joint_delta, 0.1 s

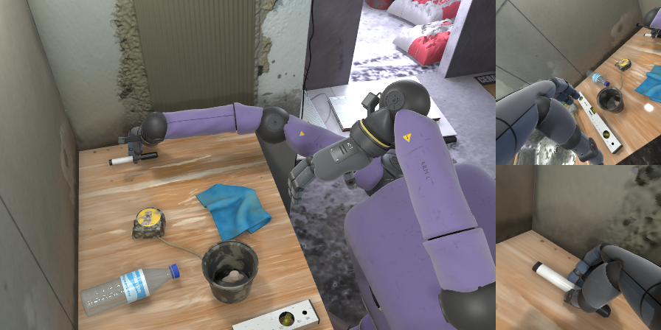R joints -48 145 40 38 92 -67 93, 742 -580 19, 29 1 -96, 6 -100 1, 10, tips 17 19 106, 26 45 107, 7 45 107. L joints 166 -5 -75 61 104 -112 72, 410 -62 337, 0 0 -100, -100 0 0, 83, tips 17 11 104, 26 -92 107, 7 -92 107. Torso joints 144. Camera 668 429 933, -17 -69 -71, -97 24 0

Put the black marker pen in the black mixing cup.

R522497497522495487508490t500514497i500491495m500494497 L501501501501500500501500
